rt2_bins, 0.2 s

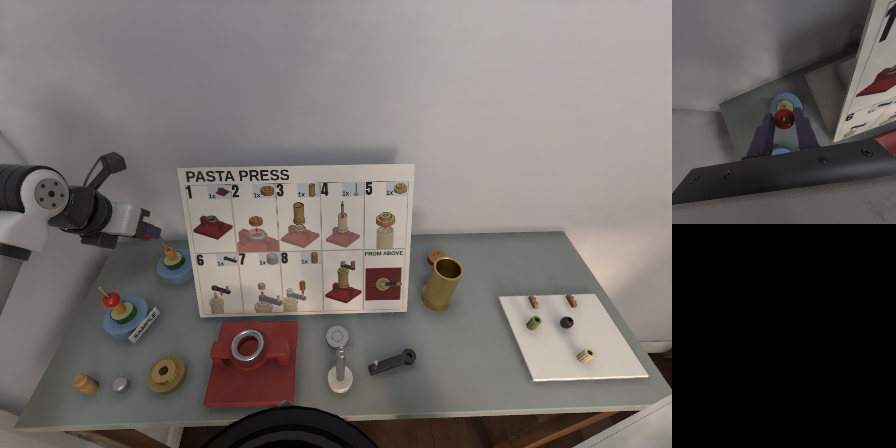R 751 165 983, 44 -25 -87, -48 -88 1, 28. Base. Camera 245 -28 1437, 64 -24 -73, -35 -94 0

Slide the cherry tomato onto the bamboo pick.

0 133 131 123 129 127 129 197 128 128 128
